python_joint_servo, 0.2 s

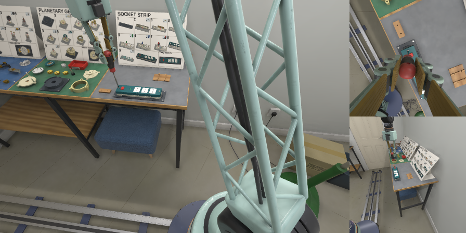R joints -19 29 90 0 61 166, 770 258 215, 0 0 -100, 54 -84 0, 31. Torso joints 18. Base. Camera 52 185 591, 61 -20 -77, -32 -95 0
arm.servo_j([-0.336, 0.502, 1.575, -0.002, 1.068, 2.904])
arm.gripper.move(0.031)
torso.move(0.018)
base.move(0.000, 0.000, 0.000)

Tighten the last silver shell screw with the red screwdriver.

arm.servo_j([-0.337, 0.499, 1.575, -0.002, 1.070, 2.887])
arm.gripper.move(0.022)
